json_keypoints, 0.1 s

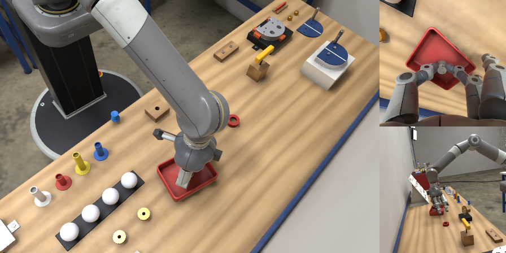R 709 -13 42, 0 0 -100, -46 89 0, 15, tips 0 -22 175, 30 98 176, 0 16 178, -30 95 177. Camera 904 -278 809, -33 40 -86, 66 75 9
{"arm": {"points": [708.8, -12.5, 161.5, 716.8, -28.2, 41.6, 700.9, 2.5, 41.5], "thumb": [0.0, -21.9, 175.4], "index": [30.3, 97.6, 175.6], "middle": [0.0, 16.0, 177.7], "ring": [-30.3, 94.9, 176.7]}}

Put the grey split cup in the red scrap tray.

{"arm": {"points": [708.8, -12.5, 161.9, 713.6, -21.8, 42.0, 704.2, -3.7, 41.9], "thumb": [0.0, -18.4, 174.4], "index": [30.3, 97.4, 175.7], "middle": [0.0, 11.5, 176.2], "ring": [-30.3, 95.3, 176.1]}}
